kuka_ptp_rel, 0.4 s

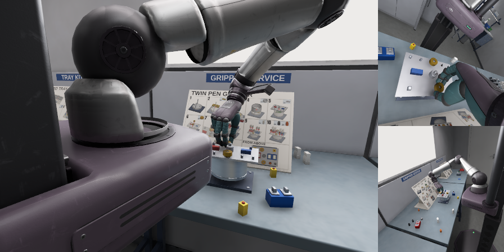R joints 34 71 64 84 -39 93 -135, 467 34 112, 0 0 -100, -99 15 0, 19, tips 16 29 124, 24 63 125, 6 64 125, -9 40 59, -21 40 54. Torso joints 786. Base. Camera -107 -240 311, 78 58 -23, 60 -80 1

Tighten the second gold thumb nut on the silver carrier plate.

PTP_REL {A1 6.09, A2 -1.17, A3 -0.64, A4 2.79, A5 7.53, A6 -10.77, A7 15.19}
GRIP(4.0)
SET_thumb({thumb_x 0.0, thumb_y 1.0, thumb_z -1.0})
SET_middle({middle_x 0.1, middle_y -0.1, middle_z -1.0})
SET_ring({ring_x -0.9, ring_y 0.9, ring_z -1.4})
SET_little({little_x -0.1, little_y 0.3, little_z -1.3})
